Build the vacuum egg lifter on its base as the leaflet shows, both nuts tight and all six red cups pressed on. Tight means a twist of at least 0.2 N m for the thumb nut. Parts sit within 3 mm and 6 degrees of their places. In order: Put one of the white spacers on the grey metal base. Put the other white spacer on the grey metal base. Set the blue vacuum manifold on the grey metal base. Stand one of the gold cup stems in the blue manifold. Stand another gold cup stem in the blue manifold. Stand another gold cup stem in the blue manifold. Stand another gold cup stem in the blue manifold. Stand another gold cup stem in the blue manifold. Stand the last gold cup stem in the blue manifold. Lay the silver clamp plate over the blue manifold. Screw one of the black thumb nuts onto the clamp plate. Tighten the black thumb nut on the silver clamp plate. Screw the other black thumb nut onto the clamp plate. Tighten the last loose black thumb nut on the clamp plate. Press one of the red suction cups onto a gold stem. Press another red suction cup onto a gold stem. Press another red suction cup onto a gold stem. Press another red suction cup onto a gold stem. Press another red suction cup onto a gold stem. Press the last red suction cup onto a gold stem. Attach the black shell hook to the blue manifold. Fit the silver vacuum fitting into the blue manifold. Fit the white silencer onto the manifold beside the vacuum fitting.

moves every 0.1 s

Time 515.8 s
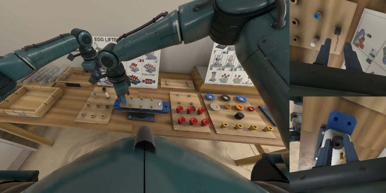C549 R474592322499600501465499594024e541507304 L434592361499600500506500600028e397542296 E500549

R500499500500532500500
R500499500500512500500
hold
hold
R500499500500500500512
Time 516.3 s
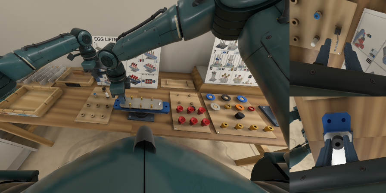C549 R474592322499600501493499600024e540505303 L434592361499600501506500600028e397541296 E500549

hold
hold
R500500500
R500500500500488500500
R500500500501466500500e504506504
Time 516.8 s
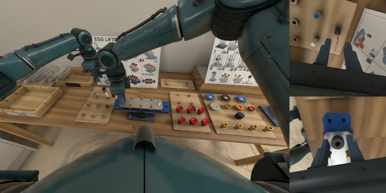C549 R474592322499600501491499600036e541506303 L434592361499600501506499600028e397541296 E500549

R500501500501451499500
R500501500501446499500
R501500500500445499500e506511506
R501500500500445499500
R499500500501445499500
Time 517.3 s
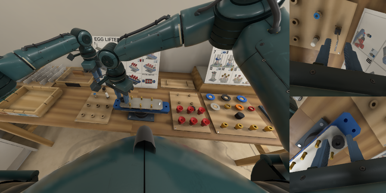C549 R474592322499600501411499545036e544512307 L434592361499600501506499600028e397542296 E500549

R500501501501445499500e505511505
R501500500500445499500
R500500500500445499500e504509503
R500500500500445499500
R500500500500445499500
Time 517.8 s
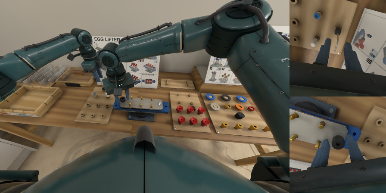C549 R474592322500600501415500447036e546517309 L434592361499600500506500600028e397541296 E500549

R500500500501445500500e503508503
R500501500501446500500
R500500500501445499500e501507502
R500500500500445499500
R499500500500445499500e501505501
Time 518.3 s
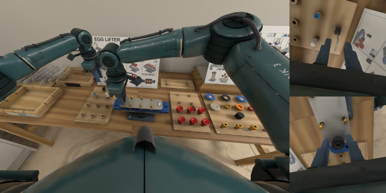C549 R474592322499600501501501400036e548522310 L434592361499600501506499600028e397542296 E500549

R500500500501445499500
R500500500501445499500
R500500500500445499500e502506501
R500500500500445499500
R500500500501445500500
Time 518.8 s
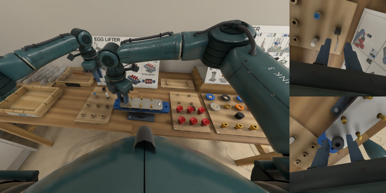C549 R474592322500600501585501448036e548525311 L434592361499600500506500600028e397542296 E500549

R500501500501444500500e502505501
R500501500501444499500
R500500500500444499500
R500500500500445499500e500505501
R501500501501446500500
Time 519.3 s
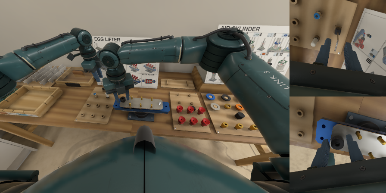C549 R474592322500600501589500546036e549529311 L434592361499600501506500600028e397541296 E500549

R500500500501445500500e502501500
R500500500500457499500
R499499500500479499500
hold
hold
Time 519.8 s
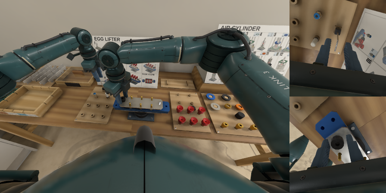C549 R474591322500600501547499588036e549529311 L434591361499600501506499600028e397541296 E500549

R500501500500500500480
hold
hold
hold
hold
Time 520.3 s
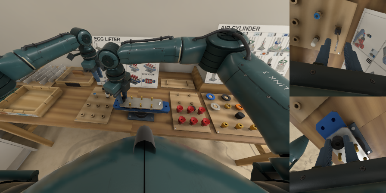C549 R474592322500600501547499588024e549529312 L434591361499600501506499600028e397541296 E500549

hold
R501500500500513500500
R501500500500534501500
R501500500500550501500e501496500
R501500500499555501500
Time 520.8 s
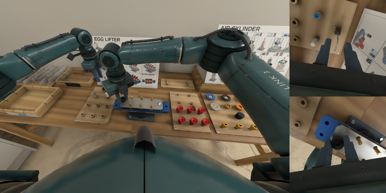C549 R474592322499600501585500552024e549529312 L434592361499600501506500600028e397542296 E500549

R501500500499556500500e499494499
R501500500499555500500
R500500500499555500500
R501499500500555501500e499493499
R501499501500555501500
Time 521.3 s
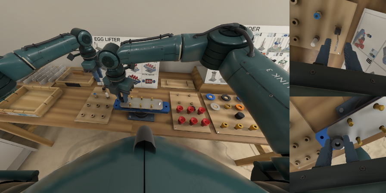C549 R474592322499600501589501455024e548526311 L434592361499600500506500600028e397541296 E500549

R501500500500556501500e499493499
R501500500499556501500
R500499500499555501490e500491498
R500499500500555501500
R500499500500554501500
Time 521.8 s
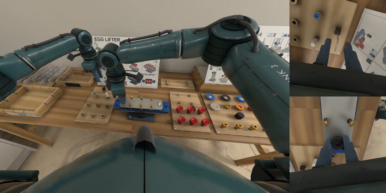C549 R474592322500600501508501400023e547523310 L434592361499600500506500600028e397542296 E500549

R500499500500555501500e500492498
R500499500500556501500
R500499500500556501500e499489497
R500499500500555501500
R500499500500555501500e499490497
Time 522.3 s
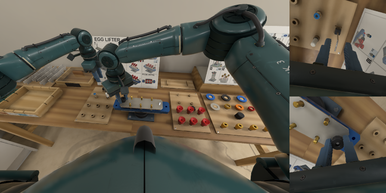C549 R474592322500600501419501441023e546519309 L434592361499600501506500600028e397542296 E500549

R500499500500555502500
R500499500500555502500e498488496
R500499500500555501500
R500499500499556501500
R500499500499555502500e497489496
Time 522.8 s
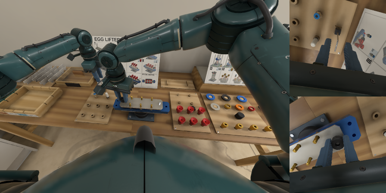C549 R474592322500600501408500539023e544514307 L434592361499600500506500600028e397542296 E500549

R500499500500555502500
R500499500500555502500
R500499500500555502500e496487493
R500499500500555502500
R500499500500542501500
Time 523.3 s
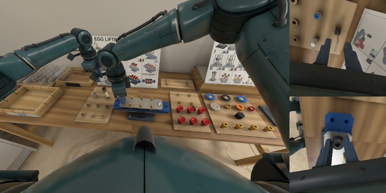C549 R474592322500600500483500599023e541507304 L434592361499600501506500600028e397541296 E500549

R500499500501521501500
hold
hold
hold
R500499500501500501513
hold
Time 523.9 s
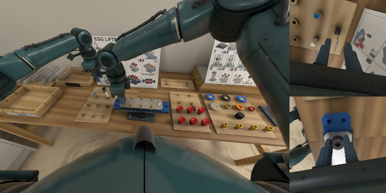C549 R474592322500600500494500600024e541506303 L434592361499600501506500600028e397541296 E500549

hold
hold
R500500500500488500500
R500500500500466499500e503506504
R500501501500450499500
